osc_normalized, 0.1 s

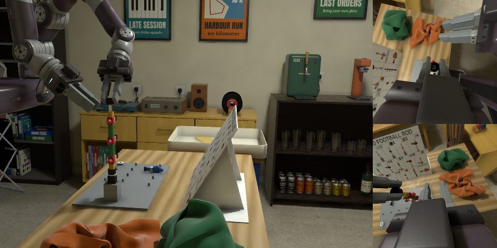R 431 -224 316, 79 -8 -61, -10 -100 0, 26. L 450 -128 323, 0 -65 -76, -100 -1 0, 22. Base. Camera 797 -1168 466, -12 97 -20, 99 12 2

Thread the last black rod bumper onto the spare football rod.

[0.000, 0.000, 0.000, 0.000, 0.000, 0.000, 0.45, 0.001, 0.000, -0.017, 0.000, 0.000, 0.000, 0.69, 0.000, 0.000, 0.000]
